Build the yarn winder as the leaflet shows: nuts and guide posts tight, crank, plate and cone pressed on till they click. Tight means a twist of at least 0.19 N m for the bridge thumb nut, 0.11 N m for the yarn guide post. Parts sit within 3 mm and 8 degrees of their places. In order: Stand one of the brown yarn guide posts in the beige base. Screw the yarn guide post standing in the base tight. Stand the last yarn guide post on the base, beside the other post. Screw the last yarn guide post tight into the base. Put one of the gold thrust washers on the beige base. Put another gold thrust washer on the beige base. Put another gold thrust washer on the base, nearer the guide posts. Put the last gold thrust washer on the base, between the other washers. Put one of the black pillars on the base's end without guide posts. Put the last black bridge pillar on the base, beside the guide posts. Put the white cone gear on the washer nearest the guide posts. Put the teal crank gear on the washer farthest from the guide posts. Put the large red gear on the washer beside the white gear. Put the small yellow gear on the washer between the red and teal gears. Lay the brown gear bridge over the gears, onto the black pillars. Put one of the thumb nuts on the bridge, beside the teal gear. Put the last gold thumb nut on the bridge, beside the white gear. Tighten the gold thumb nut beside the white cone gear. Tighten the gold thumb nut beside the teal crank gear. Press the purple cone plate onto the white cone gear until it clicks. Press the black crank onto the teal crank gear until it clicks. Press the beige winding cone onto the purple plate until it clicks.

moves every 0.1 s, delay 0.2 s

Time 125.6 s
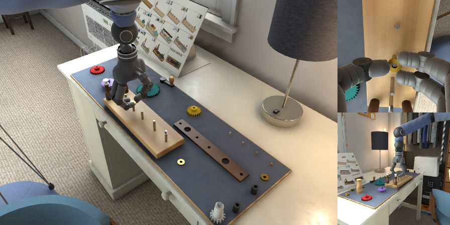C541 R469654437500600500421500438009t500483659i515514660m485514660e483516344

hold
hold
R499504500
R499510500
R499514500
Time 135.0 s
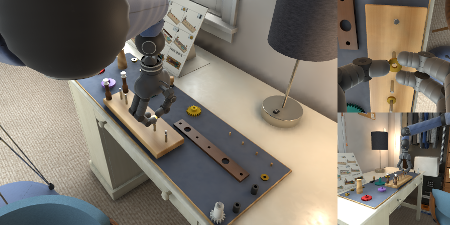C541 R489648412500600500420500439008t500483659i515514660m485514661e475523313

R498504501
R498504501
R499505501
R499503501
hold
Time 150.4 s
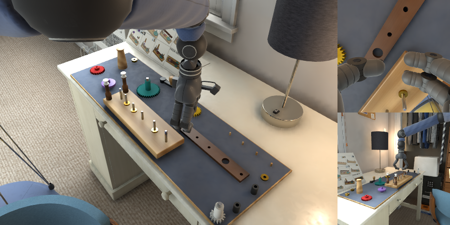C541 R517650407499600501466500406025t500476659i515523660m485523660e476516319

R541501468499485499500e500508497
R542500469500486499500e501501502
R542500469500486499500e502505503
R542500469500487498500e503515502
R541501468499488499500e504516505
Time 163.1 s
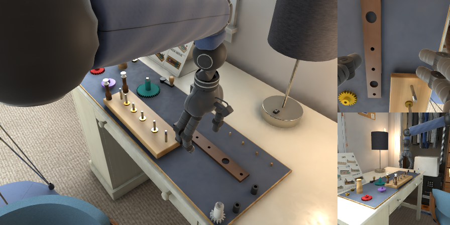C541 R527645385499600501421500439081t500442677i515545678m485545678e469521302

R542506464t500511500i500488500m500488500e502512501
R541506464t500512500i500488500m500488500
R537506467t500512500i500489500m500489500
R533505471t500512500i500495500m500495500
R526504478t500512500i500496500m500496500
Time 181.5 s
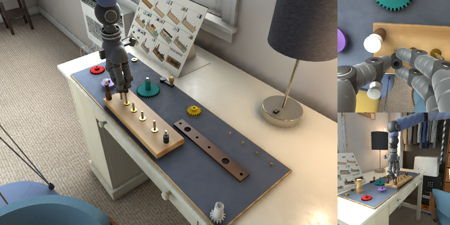C541 R456649455500600499561499420004t500486676i515513678m485513678e485516363

R499513500
R499509500
R499504500t500504499i500496499m500497500
Rt500501500i500499500m500499500
Rt500499500i500501500m500501500
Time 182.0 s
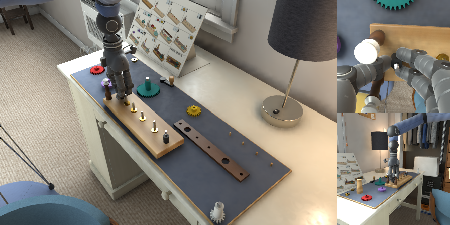C541 R456654455500600499561499420004t500486677i515513678m485513678e486520365

R499499501t500498500i500502500m500502500
Rt500497499i500504499m500504499
Rt500496500i500505500m500505500
Rt500495500i500506500m500506500
Ri500504500
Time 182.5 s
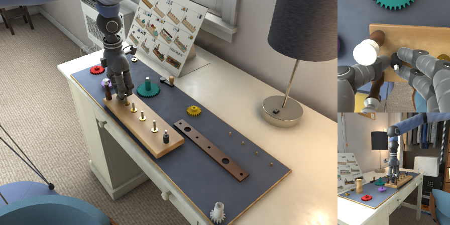C541 R456655455500600499561499420010t500483677i515516678m485515678e486520365

Ri500502500m500504500
hold
Rm500502500
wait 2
R499490500
R499479499t500496500i500504500m500504500
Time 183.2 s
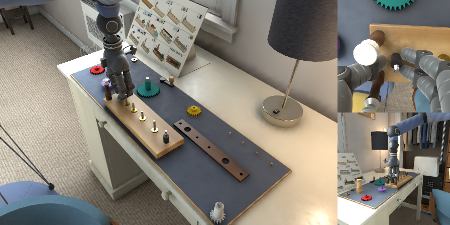C541 R456655455500600499561499420020t500479677i515520678m485522678e486520365

R503470493500501500500t500495500i500505500m500506500
R508469485500504500500m500503500
R518478472500508500500e494487460
R525490460500512500500m500499500e492495451
R529496454499515500500
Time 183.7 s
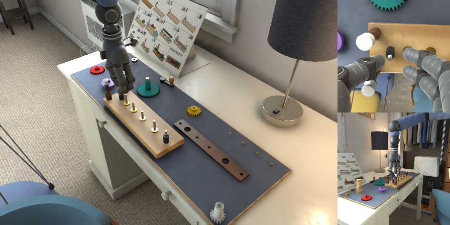C541 R459643450500600500557500418029t500474677i515524678m485526678e484512353

R529498454499516500500
R530499455500517500500
R530499455500518500500e486507450
R530499455499520500500e485504453
R529499455499520500500e484506457
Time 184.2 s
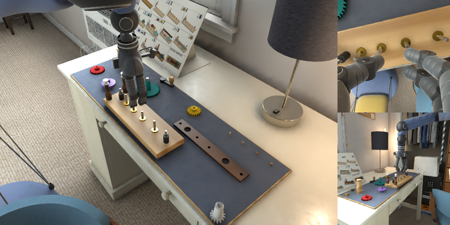C541 R473642428500600500535500406029t500474677i515525678m485525678e479514329

R529500455500521499500e482509456
R530499455500521499500e482509460
R529499454499521499500e482508463
R529499454499521499500e482509466
R529499454499521500500e482510467
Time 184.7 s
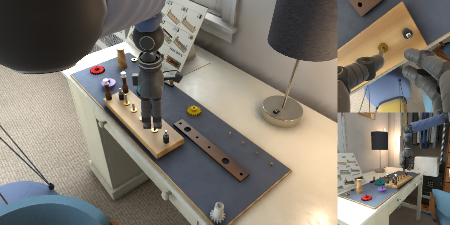C541 R490642403499600501497500400029t500474677i515525678m485525678e470517305

R529499455500521500500e482508470
R528499455500521499500e482507472
R528499455499520499500e484508476
R529499455499519499500e486508480
R529499456499518499500e487507482
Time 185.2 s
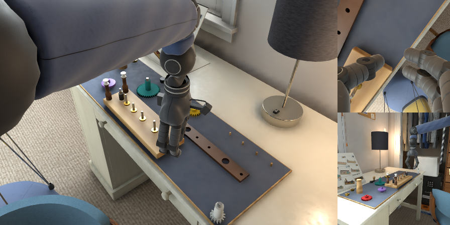C541 R506642378499600501459501409029t500474677i515525678m485525678e460521287

R529499455499517499500e488506484
R529499455499516499500e490506487
R526499460499514499500e493505491
R523500466499511499500e497504496
R517504475499507499500
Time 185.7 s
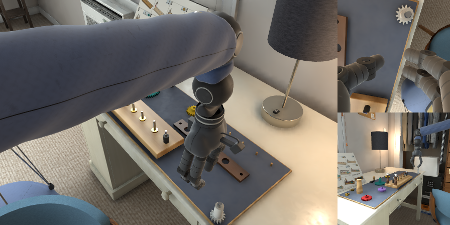C541 R524643351499600501429500430029t500474677i515525678m485525678e452525276

R510507484499504499500
R504505492
R501500498500501499500
hold
R498498501500500500500
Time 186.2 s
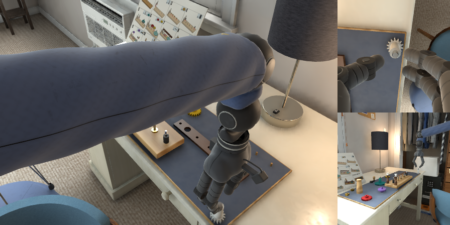C541 R531646341500600500422500437029t500474677i515525678m485525678e451526276

hold
R499500501
R499507500
R500515499
R500519499
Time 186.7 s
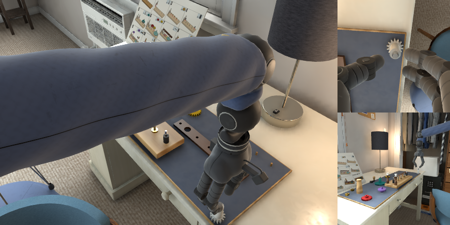C541 R531646341500600501422500437029t500474677i515525678m485525678e451526275

R499518500
R499513500
R499507500
R499503500
R498502501
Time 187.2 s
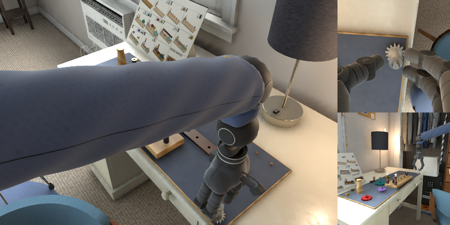C541 R532656341499600500422500437029t500474677i515525678m485525678e453529277

hold
R499499501
Rt500505500i500495500m500496500
Rt500506500m500495500
Rt500506500i500495500m500495500
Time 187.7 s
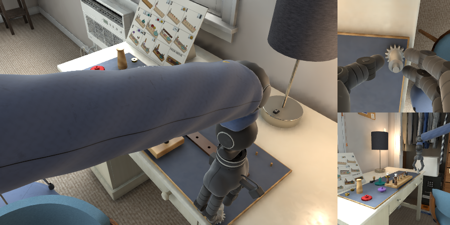C541 R532657341500600501422500437029t500474677i515525678m485525678e453530277

Rt500506500i500495500m500495500
Rt500506500i500495500m500495500
Rt500506500i500495500m500495500
Rt500501500i500494500m500499500
Rt500502499i500499499m500498499
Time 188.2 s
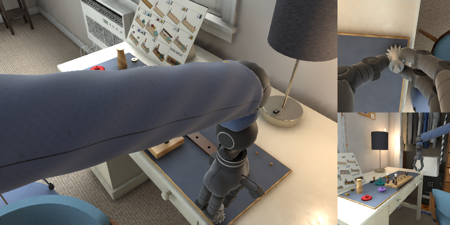C541 R532657341500600501422500437013t500482677i515518678m485519678e453530277

Rt500506497i500497498m500496498
Rt500509496i500496498m500493498
R499497500t500508497m500494498
R499494500
R499490500
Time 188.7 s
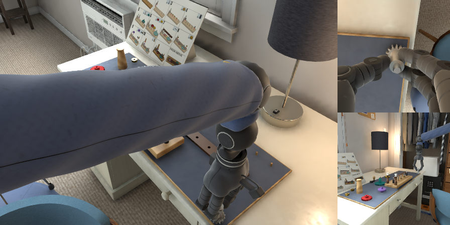C541 R532657341500600501422500437010t500484677i515515678m485518678e453530277

R499485501m500494498e501494502
R499481501
R499485500i500495498
Rm500493498
hold
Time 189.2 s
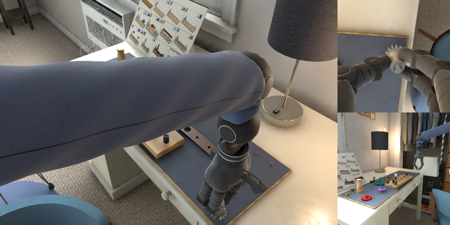C541 R532651341500600501422501437009t500485676i515515678m485518678e452527276

Rt500507497
R498496502t500508497
R496487504i500495498
R493478509m500493497
R486474520m500492497
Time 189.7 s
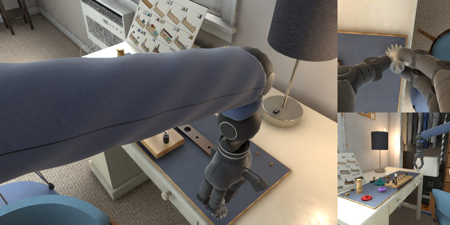C541 R532651341500600501422500437009t500485676i515515678m485517678e452527276

R478475532
R473481541t500509497i500494498e507492509
R471488545e511492514
R470492547e513493517
R469493547
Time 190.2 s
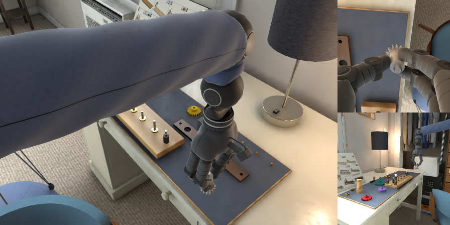C541 R523640353500600501422501437009t500485676i515515678m485517678e452524277

R468493547500501501500
R468492547
R468493546e516494523
R469493546501500501500e516494525
R469493547e516493526
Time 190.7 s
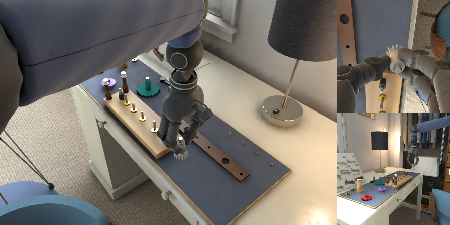C541 R506636381500600500422500438008t500485677i515515678m485517678e461519290

R469494547e517494530
R469493547501500501500e517494532
R469493547e517493536
R468493547e516482542
R468493547500501501500e515480543
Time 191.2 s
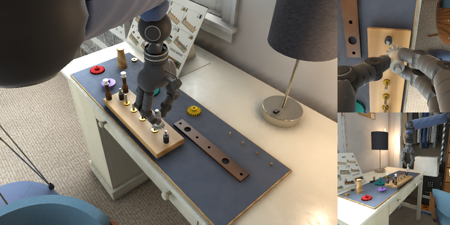C541 R491633403500600500421500438008t500485677i515515678m485517678e469515303

R469492548e514486543
R468494547e514494542
R469494547501500501500e513497543
R470496545e511498543
R473502539e509502540
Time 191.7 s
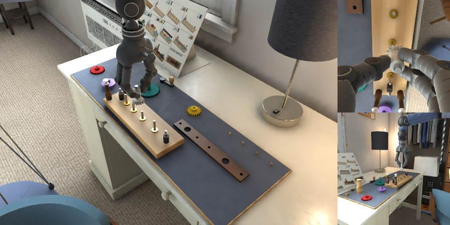C541 R475631429499600500421499439008t500485677i515515678m485517678e478507328

R478508532e508508532
R487514519e506511520
R494516507
R498510501
hold
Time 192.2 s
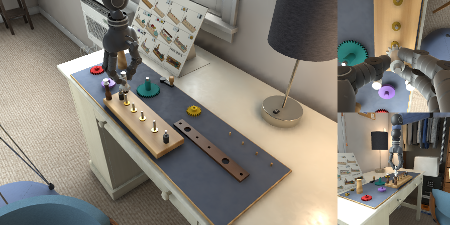C541 R463634447498600500421499439008t500485677i515515678m485517678e483508349

hold
hold
R499501500
R500504499
R500504499
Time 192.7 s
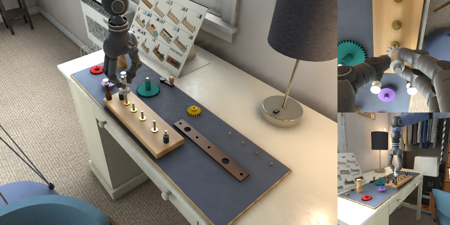C541 R463637447498600501421499439008t500485677i515515678m485517678e483510350

R499503500
R499504501
R499505501
hold
hold
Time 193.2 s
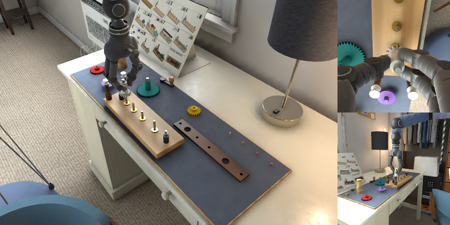C541 R463639447498600501421499439008t500485677i515515678m485517678e484511350

R498499500
hold
hold
hold
R499506501
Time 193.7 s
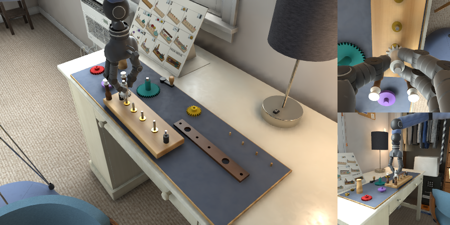C541 R463640447498600501421499439008t500485677i515515678m485517678e484512350

R499513501
R499516501
R499514501
R499510500
R499505500t500506498i500496499m500493498
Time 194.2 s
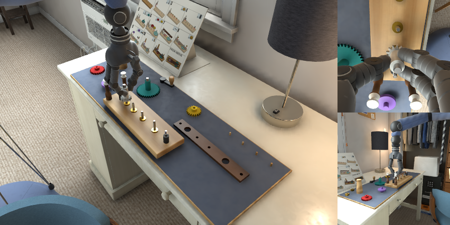C541 R463646447498600501421499439008t500485677i515515678m485517678e485517351

Rt500502499i500499499m500498499
Rt500499500i500501500m500501500
Rt500498500i500502500m500502500
Rt500497500i500503500m500503500
Rt500496500i500504500m500504500
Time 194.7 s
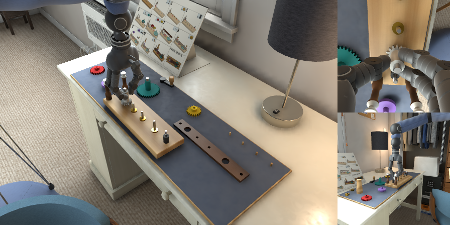C541 R463649447498600501421499439010t500484677i515516678m485518678e485518351

Rt500493500i500507500m500506500
Rm500504500
Ri500503500m500501499
hold
Rm500499500
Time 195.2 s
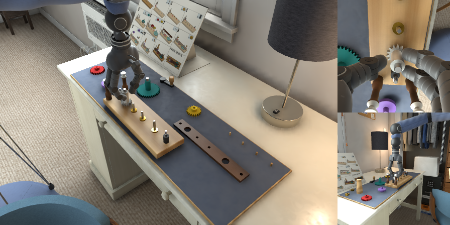C541 R463649447498600501421499439025t500476677i515523678m485525678e485518351

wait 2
R498490501e499494497
R499480502t500498500i500502500m500501500e497486498
R502470506
R505467512
R513474526500501500500m500501500
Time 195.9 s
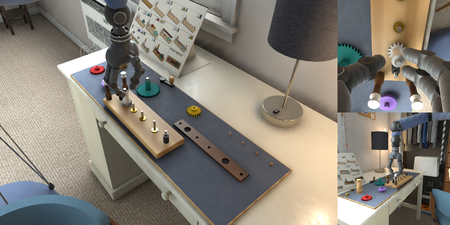C541 R463643448498600501421499439027t500475677i515524678m485524678e484515351

R521485538
R526497544499502499500e503499541
R526505545e503504542
R521513538500501499500e502509538
R514520528500501499500
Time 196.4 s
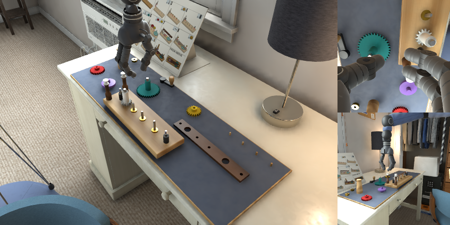C541 R474635465499600500420499441029t500474677i515525678m485525678e484509363

R508521516
R504519507
R500511502
R499504501
hold
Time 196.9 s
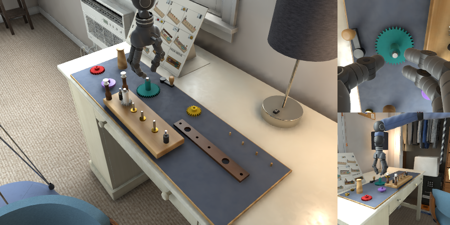C541 R480645475499600500419499441029t500474677i515525678m485525678e485515377

hold
R499507500
R499516499
R498521499
R498519499
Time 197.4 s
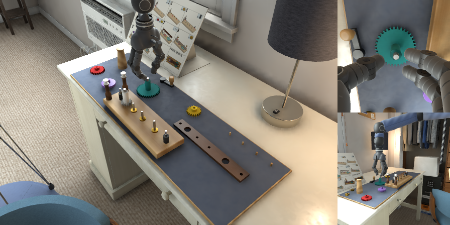C541 R480649476499600500419499441029t500474677i515525678m485525678e486518378

R499514500
R499508500
R498504500
R499502500
R499501500
